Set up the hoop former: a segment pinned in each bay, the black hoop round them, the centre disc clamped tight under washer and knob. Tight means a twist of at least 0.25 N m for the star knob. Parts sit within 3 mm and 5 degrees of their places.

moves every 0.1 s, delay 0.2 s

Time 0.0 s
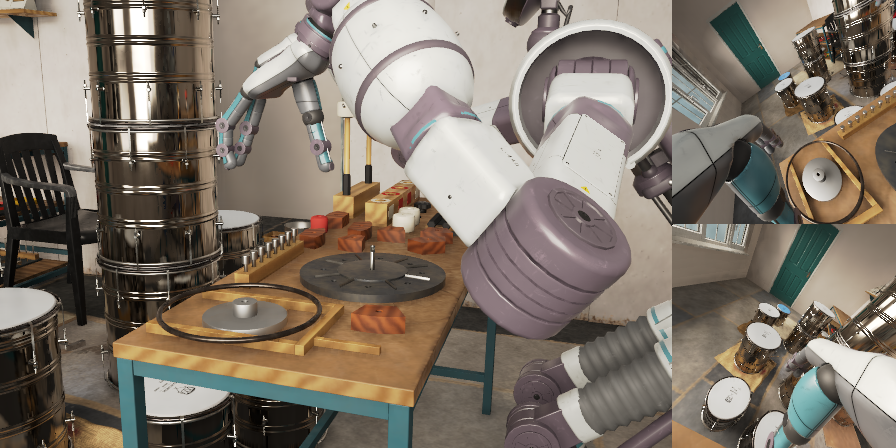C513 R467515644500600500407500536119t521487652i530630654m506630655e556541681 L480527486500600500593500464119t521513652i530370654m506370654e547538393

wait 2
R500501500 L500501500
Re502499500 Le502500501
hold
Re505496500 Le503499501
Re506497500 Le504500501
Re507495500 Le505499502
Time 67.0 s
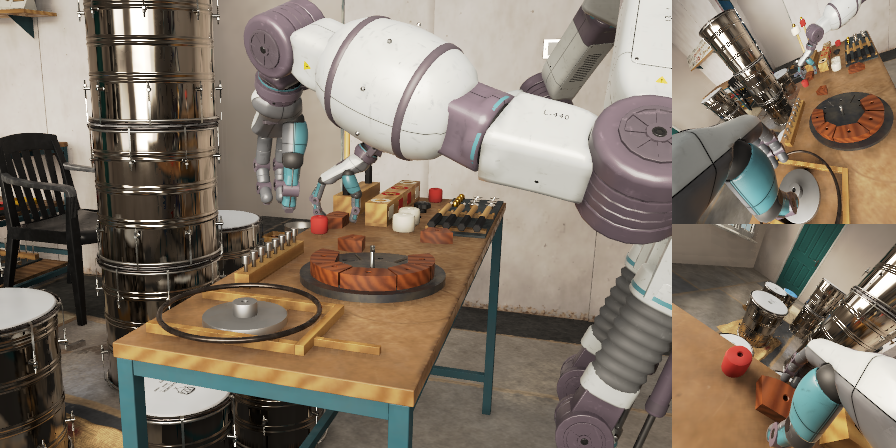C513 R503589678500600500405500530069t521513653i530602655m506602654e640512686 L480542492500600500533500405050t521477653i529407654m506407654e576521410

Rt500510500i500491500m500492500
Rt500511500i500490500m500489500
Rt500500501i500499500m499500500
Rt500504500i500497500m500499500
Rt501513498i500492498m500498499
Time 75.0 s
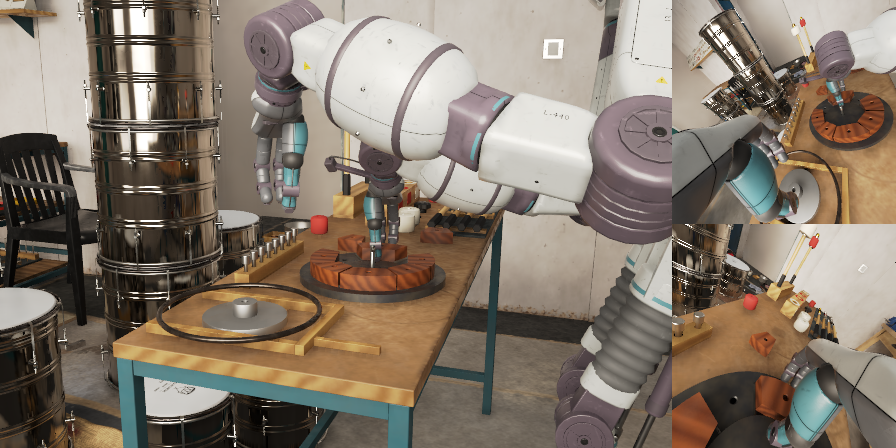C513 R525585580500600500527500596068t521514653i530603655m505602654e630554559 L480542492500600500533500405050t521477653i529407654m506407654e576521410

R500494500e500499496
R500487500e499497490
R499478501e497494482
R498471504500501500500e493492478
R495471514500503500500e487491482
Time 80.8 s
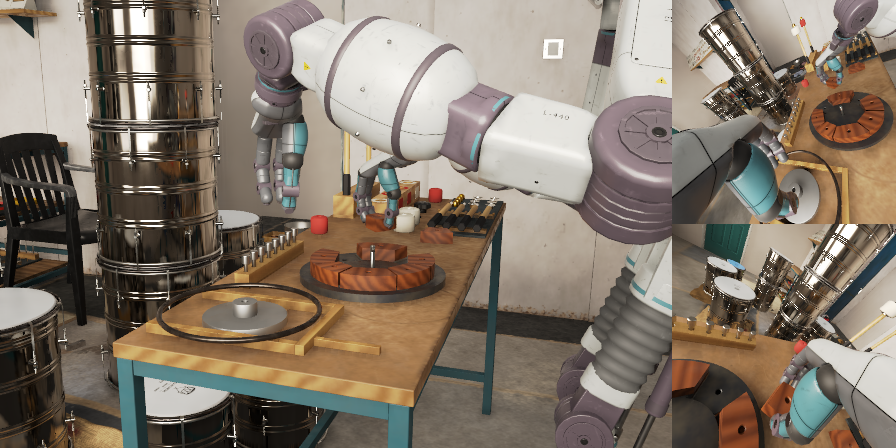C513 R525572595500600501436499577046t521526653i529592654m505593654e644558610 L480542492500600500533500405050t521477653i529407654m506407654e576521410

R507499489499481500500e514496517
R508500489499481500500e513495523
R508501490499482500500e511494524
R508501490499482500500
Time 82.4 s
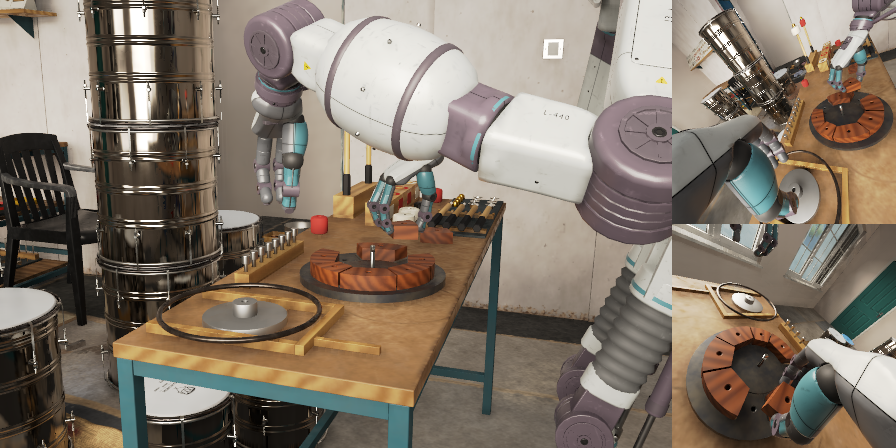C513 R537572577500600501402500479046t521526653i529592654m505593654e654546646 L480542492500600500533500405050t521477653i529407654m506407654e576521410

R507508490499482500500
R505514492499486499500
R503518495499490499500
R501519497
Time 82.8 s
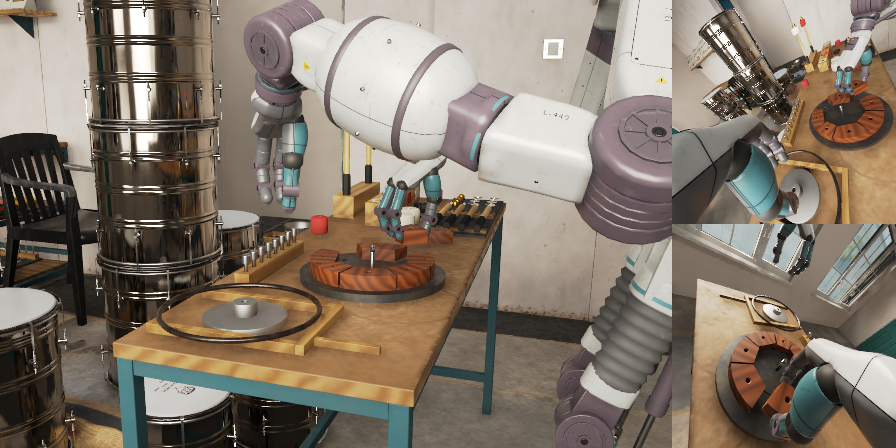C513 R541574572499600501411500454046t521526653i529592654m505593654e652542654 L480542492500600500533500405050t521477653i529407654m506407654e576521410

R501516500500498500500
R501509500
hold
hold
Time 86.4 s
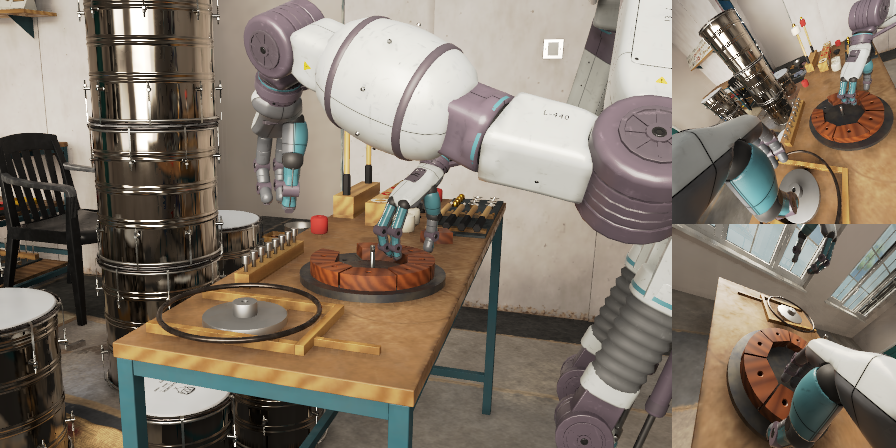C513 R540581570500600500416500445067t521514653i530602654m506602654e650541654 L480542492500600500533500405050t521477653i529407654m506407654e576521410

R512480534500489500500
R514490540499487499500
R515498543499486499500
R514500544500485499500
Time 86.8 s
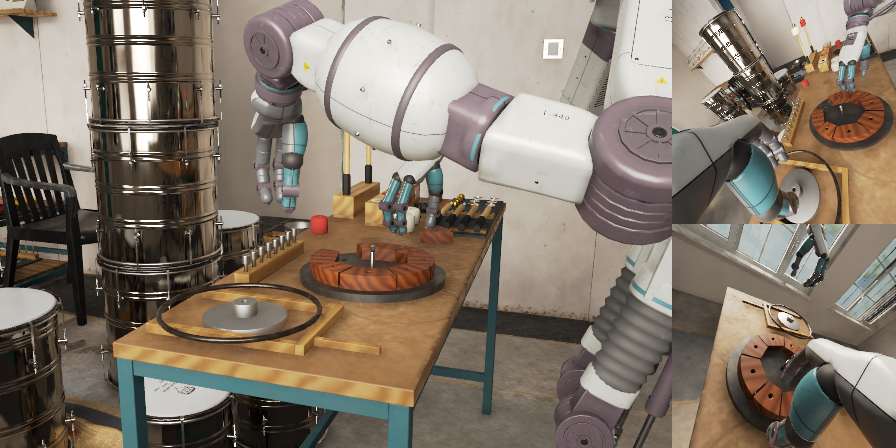C513 R543570578499600501422500437067t521514653i529601654m506602654e650533665 L480542492500600500533500405050t521477653i529407654m506407654e576521410

R514501543500485499500
R514501542499485499500
R514502543499485499500
R515502544500486500500
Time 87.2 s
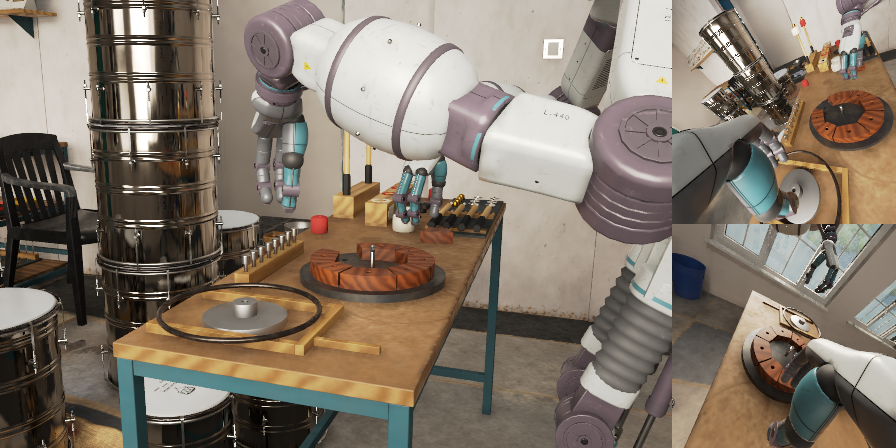C513 R549569595500600501437500423067t521514653i529601654m506602654e656517682 L480542492500600500533500405050t521477653i529407654m506407654e576521410

R515501543500486500500
R515500543500485499500
R514502542500485499500
R514507542500486499500
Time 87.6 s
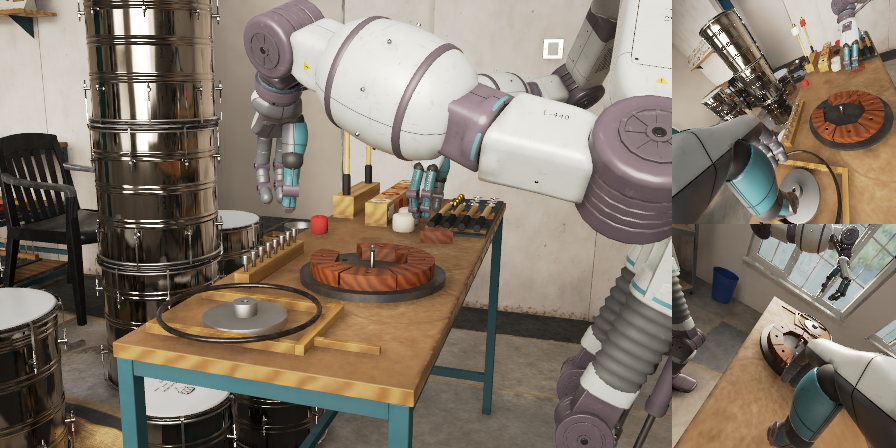C513 R556570613499600500454500411067t521514653i529601654m506602654e662502692 L480542492500600500533500405050t521477653i529407654m506407654e576521410

R513516538500488499500
R511526531500490499500
R507532520500493499500
R503533509
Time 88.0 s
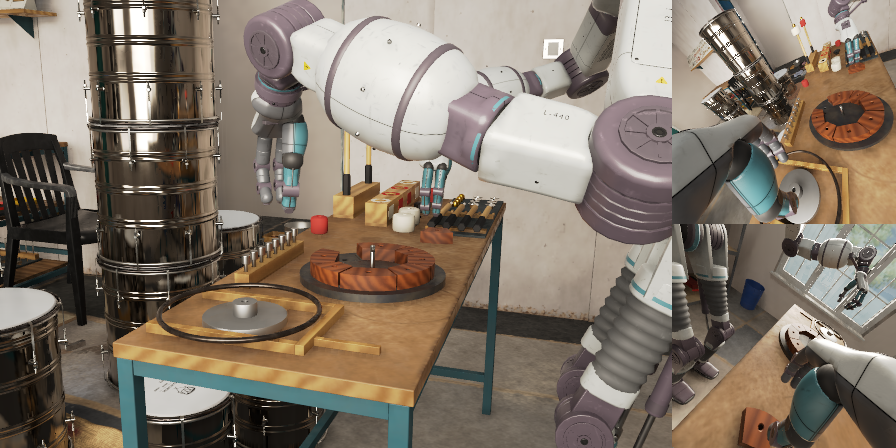C513 R561572629499600500473500404067t521514653i529601654m506602654e666493696 L480542492500600500533500405050t521477653i529407654m506407654e576521410

R501528502
R500522499501500500500
R500513500
R500506500
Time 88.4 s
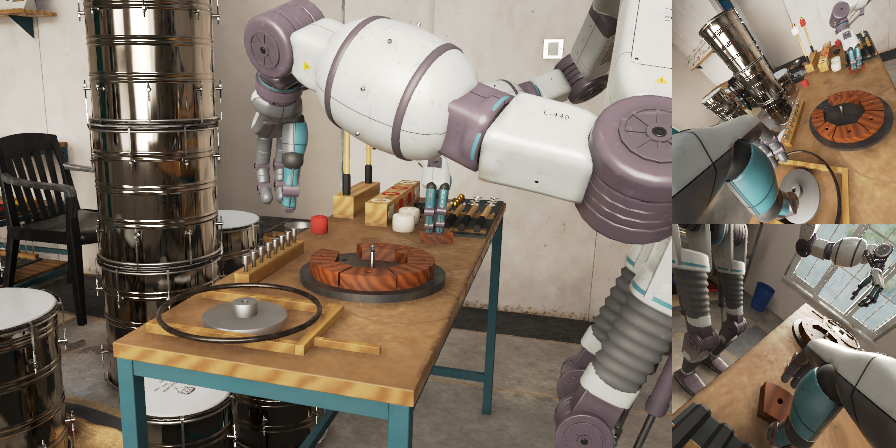C513 R563585635500600499479499402067t521514653i529601654m506602654e666497694 L480542492500600500533500405050t521477653i529407654m506407654e576521410

hold
hold
Rt500504500i500496500m500497500
Rt500507500i500493500m500493500
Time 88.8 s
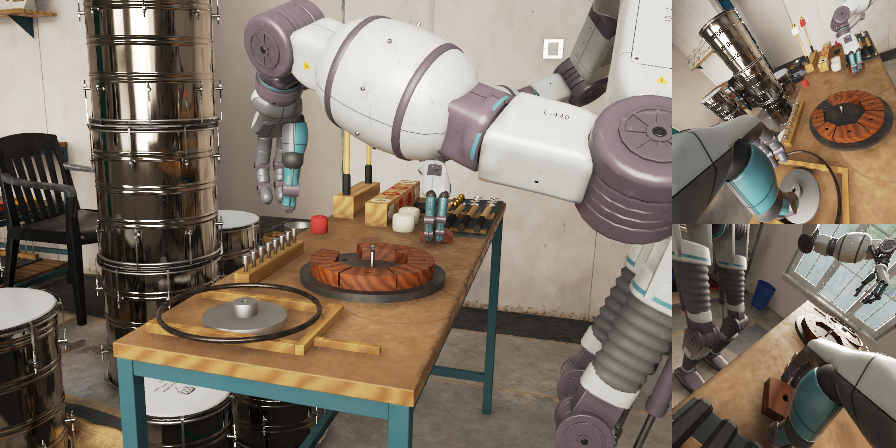C513 R563589635500600500479500402067t521514653i529601654m506602654e665499693 L480542492500600500533500405050t521477653i529407654m506407654e576521410

Rt500510500i500490500m500490500
Rt500510500i500494500m500489500
Rt500503500i500495500m500496500
Rt500498500i501500500m500501500
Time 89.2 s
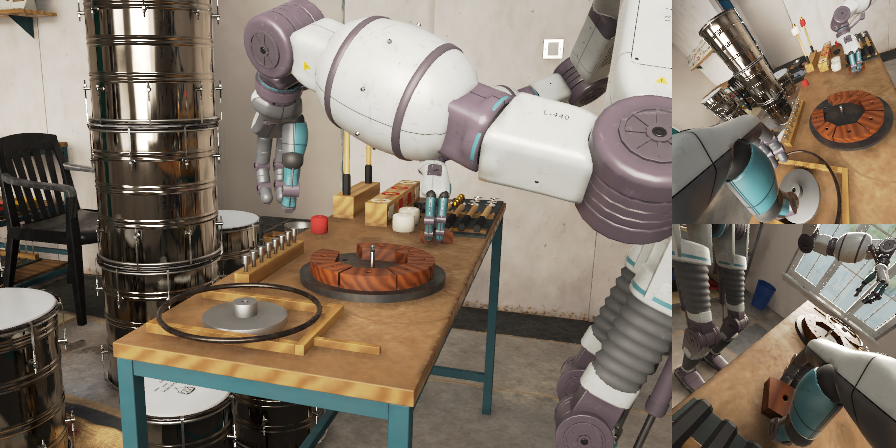C513 R563589635500600500479500402051t521522653i529593655m506594654e665499693 L480542492500600500533500405050t521477653i529407654m506407654e576521410

Rt501506499i500494499m500499499
Rt501517497i500490498m500495499
Rt502524495i500485497m500493498
Rt502522496
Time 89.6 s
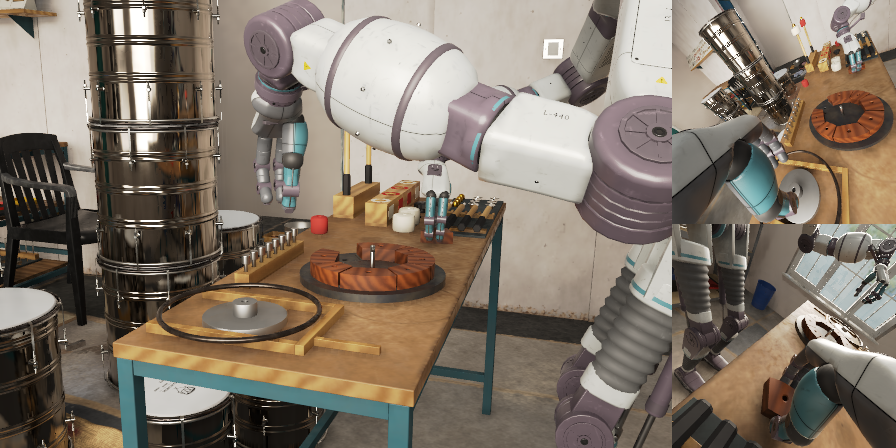C513 R563589635500600500479500402048t521523653i530591654m506592654e665499693 L480542492500600500533500405050t521477653i529407654m506407654e576521410

Rt502523495i500484497m500491498
Ri499484497
hold
hold
R500494500
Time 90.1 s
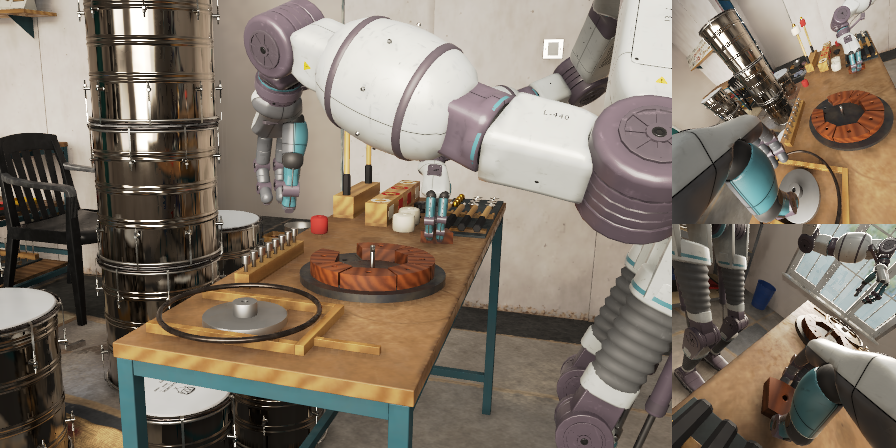C513 R563589635500600500479500402046t521525653i530591654m506591654e665499693 L480542492500600500533500405050t521477653i529407654m506407654e576521410

R500487500
R500477501
R500472500
R495471495500506500500
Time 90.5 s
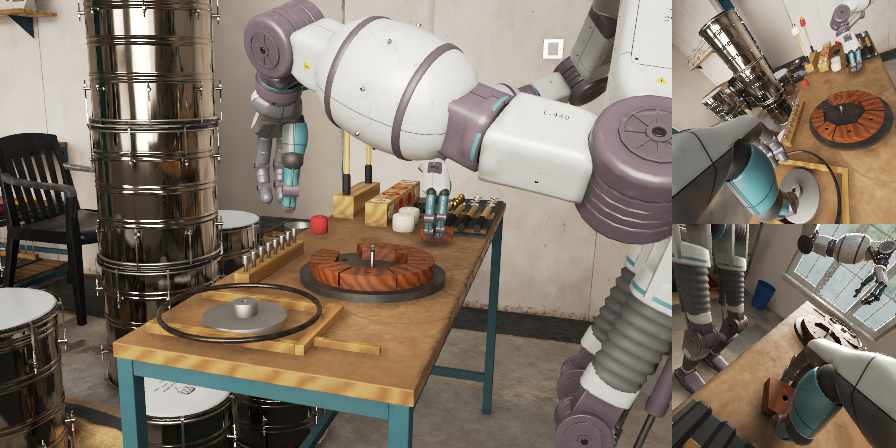C513 R563586634500600500479500402046t521525653i530591654m506591654e666498694 L480542492500600500533500405050t521477653i529407654m506407654e576521410

R489476489500513500500
R486483486500518500500
R484489484499519500500
R484494484499519500500
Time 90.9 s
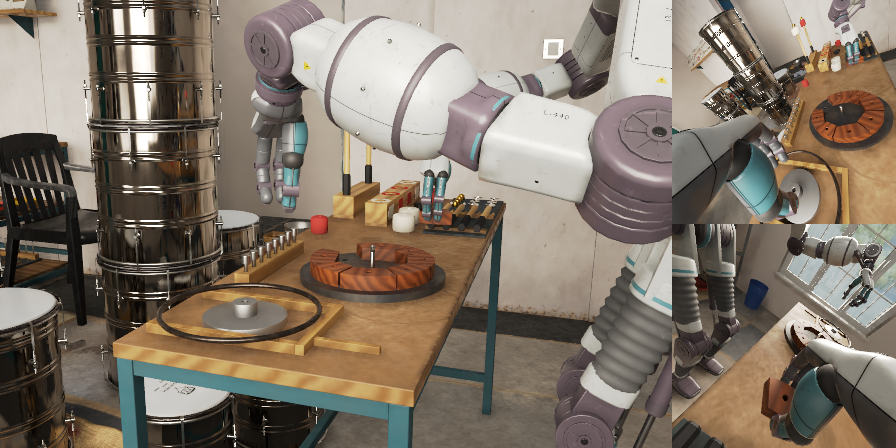C513 R561575633500600501470500404046t521525653i530591654m506591654e667494696 L480542492500600500533500405050t521477653i529407654m506407654e576521410

R484497484500519500500
R485498484500519500500
R485499483500519501500
R484500484500519501500
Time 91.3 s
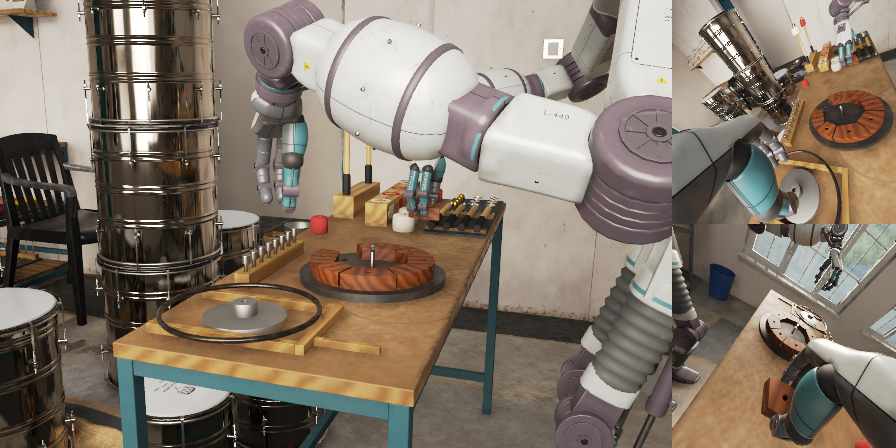C513 R555572626501600500446501416046t521525653i530591654m506591654e666497695 L480542492500600500533500405050t521477653i529407654m506407654e576521410

R484500483500519501500
R484500484500519501500
R484500484501519501500
R484500484501519501500
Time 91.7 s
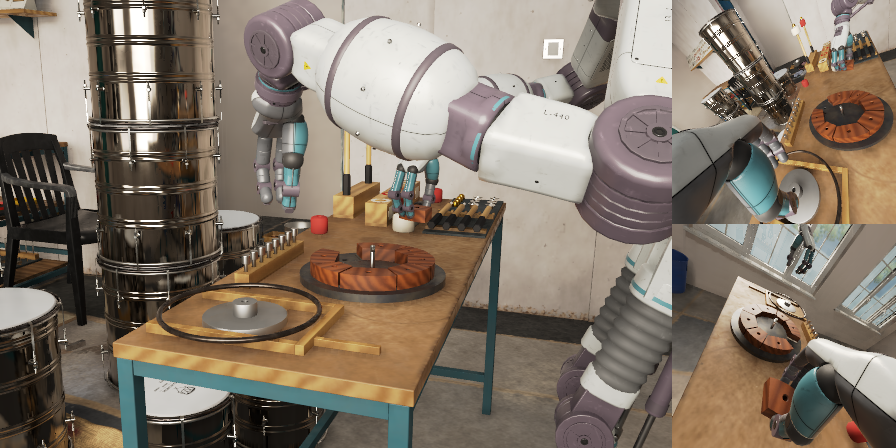C513 R548572620501600500425500434046t521525653i530591654m506591654e665504690 L480542492500600500533500405050t521477653i529407654m506407654e576521410

R484500484501519501500
R485501484500519500500
R484501484500519500500
R484501484501519501500
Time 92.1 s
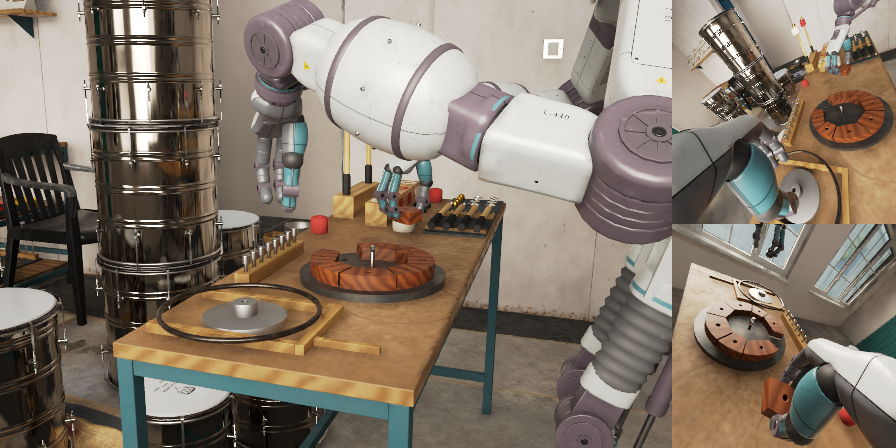C513 R541572613500600500410500457045t521525653i530591654m506591654e663516682 L480542492500600500533500405050t521477653i529407654m506407654e576521410

R484500484501519501500
R484500484501519500500
R484500484501519500500e483530464
R484500484501519500500
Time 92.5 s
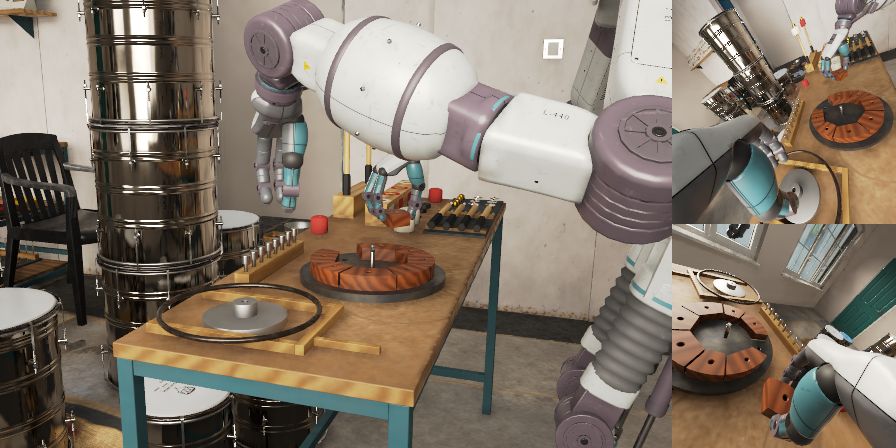C513 R535572607500600499402500483045t521525653i530591654m506591654e660530669 L480542492500600500533500405050t521477653i529407654m506407654e576521410

R484500484501519500500
R484500483502519500500
R484501483502519500500
R484501483501519500500
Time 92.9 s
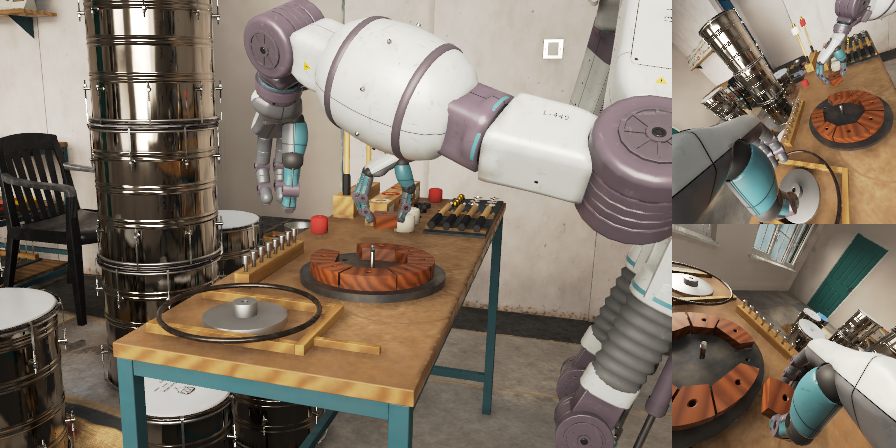C513 R528572601500600499401500510045t521525653i530591654m506591654e653542654 L480542492500600500533500405050t521477653i529407654m506407654e576521410

R484501483501519500500
R484501483501519500500
R484501483501519499500
R484500483501519499500e475509461
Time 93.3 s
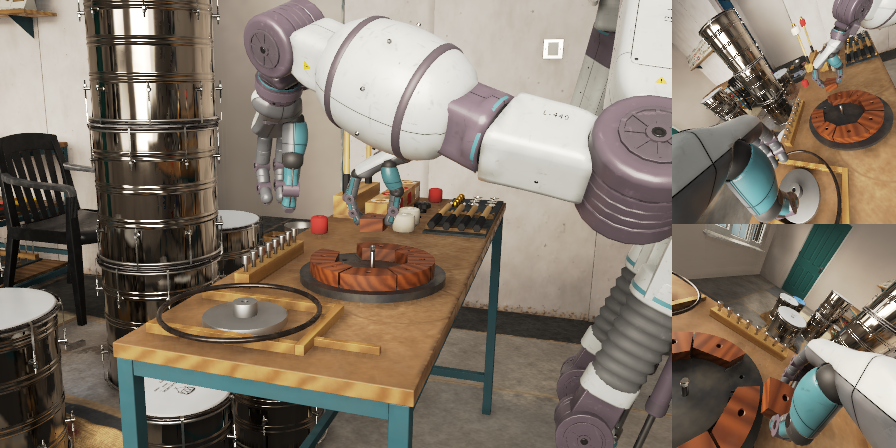C513 R521572594500600499407500537045t521525653i530591654m506591654e644551636 L480542492500600500533500405050t521477653i529407654m506407654e576521410

R485500483501519500500e475507462
R485501484501518500500
R485504484501518499500
R483504484501519499500
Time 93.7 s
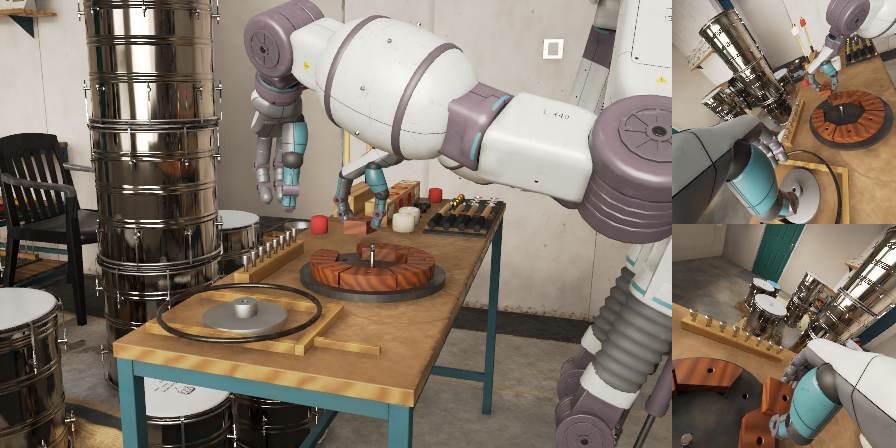C513 R514571588499600499421500561045t521525653i530591654m506591654e635555620 L480541492500600500533500405050t521477653i529407654m506407654e576520410

R484508484501518500500
R488514486501514500500
R493519490501510500500
R497519495
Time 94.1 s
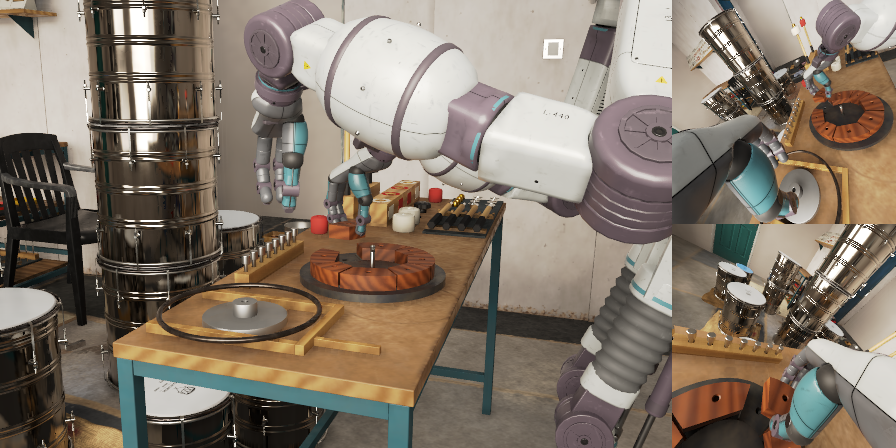C513 R508574582500600499439501580045t521525653i530591654m506591654e625556604 L480542492500600500533500405050t521477653i529407654m506407654e576521410

R499516499t501522495e501500499
R500509500500500500500e501500503
hold
hold
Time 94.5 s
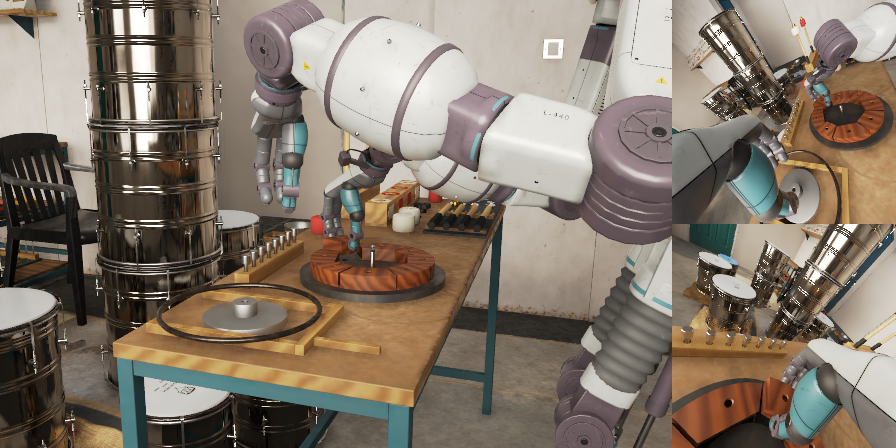C513 R506581579500600500447500585045t521525653i530591654m506591654e624557598 L480542492500600500533500405050t521477653i529407654m506407654e576521410

hold
R500503500
R500505501
R500506501
